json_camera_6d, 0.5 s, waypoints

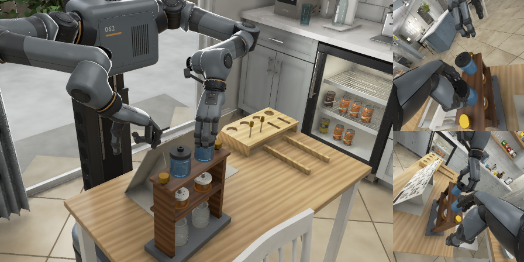R -157 36 1003, -3 86 51, 90 -20 39, 77, tips 17 0 124, 28 93 125, 6 93 125, -13 40 67. L 20 20 1128, -4 87 50, 16 -49 86, 44, tips 17 -15 123, 26 -75 124, 6 -77 124, -14 -43 56. Base. Camera 937, 3 -86 -51
{"right": {"position": [-0.157, 0.036, 1.003], "rotation": [-0.435, -0.469, 0.769, 0.900, -0.197, 0.389], "gripper": 0.077, "thumb": [0.017, 0.000, 0.124], "index": [0.028, 0.093, 0.125], "middle": [0.006, 0.093, 0.125], "ring": [-0.013, 0.040, 0.067]}, "left": {"position": [0.020, 0.020, 1.128], "rotation": [-0.986, -0.113, 0.124, 0.164, -0.488, 0.857], "gripper": 0.044, "thumb": [0.017, -0.015, 0.123], "index": [0.026, -0.075, 0.124], "middle": [0.006, -0.077, 0.124], "ring": [-0.014, -0.043, 0.056]}, "base": [0.000, 0.000, 0.000]}

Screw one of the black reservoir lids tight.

{"right": {"position": [-0.157, 0.037, 1.003], "rotation": [-0.436, -0.468, 0.768, 0.899, -0.198, 0.390], "gripper": 0.079, "thumb": [0.017, -0.001, 0.124], "index": [0.028, 0.094, 0.125], "middle": [0.006, 0.094, 0.125], "ring": [-0.013, 0.041, 0.066]}, "left": {"position": [0.021, 0.022, 1.128], "rotation": [-0.986, -0.112, 0.124, 0.163, -0.490, 0.856], "gripper": 0.052, "thumb": [0.017, -0.010, 0.124], "index": [0.026, -0.080, 0.124], "middle": [0.006, -0.082, 0.124], "ring": [-0.013, -0.043, 0.056]}, "base": [0.000, 0.000, 0.000]}
